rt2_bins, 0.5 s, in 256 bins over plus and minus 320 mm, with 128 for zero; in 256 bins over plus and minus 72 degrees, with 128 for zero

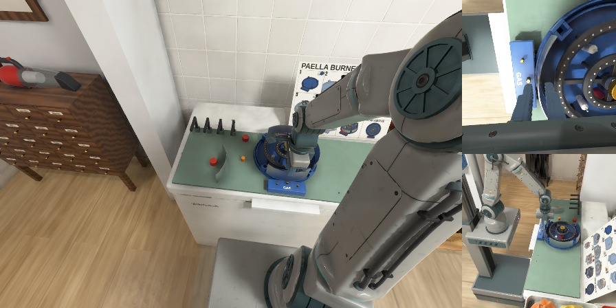R 398 12 101, 1 0 -100, 100 5 1, 17. Base. Camera -2 159 661, 62 8 -78, 13 -99 0

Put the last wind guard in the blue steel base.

0 140 165 137 128 128 194 216 128 128 128
